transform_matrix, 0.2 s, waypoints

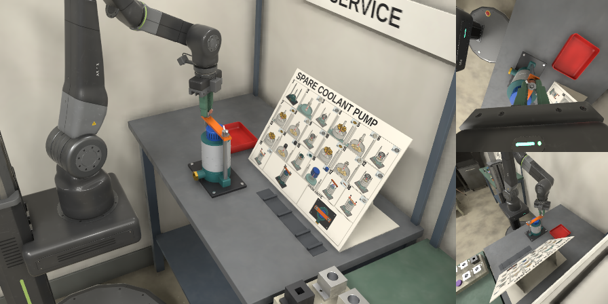R 463 68 208, 0 0 -100, 85 52 0, 16. Base. Camera -43 -1059 873, 38 74 -55, 89 -46 0
matrix: -0.525 0.851 -0.002 0.463 0.851 0.525 -0.001 0.068 0.000 -0.003 -1.000 0.208; gripper: 0.016
base: 0.000 0.000 0.000

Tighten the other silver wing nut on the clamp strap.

matrix: -0.081 0.997 -0.004 0.462 0.997 0.081 0.000 0.068 0.000 -0.004 -1.000 0.209; gripper: 0.000
